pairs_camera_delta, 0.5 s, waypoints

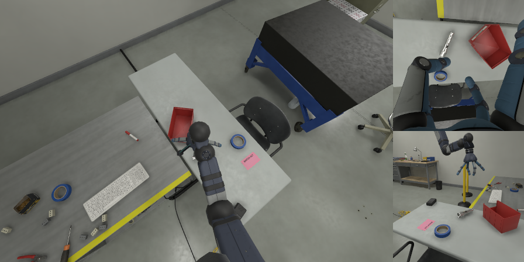R 0 62 719, -4 23 97, 10 -97 24, 48, tips 0 -32 147, 115 0 128, 0 32 147, -115 0 128. Base. Camera 1793, 0 -38 -93

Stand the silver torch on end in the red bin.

position x=+0 y=+49 z=+120 grip=-1 thumb thumb_x=+0 thumb_y=+0 thumb_z=+0 index index_x=+0 index_y=+0 index_z=+0 middle middle_x=+0 middle_y=+0 middle_z=+0 ring ring_x=+0 ring_y=+0 ring_z=+0 | base forward=+0 left=+0 turn_left=+0.0
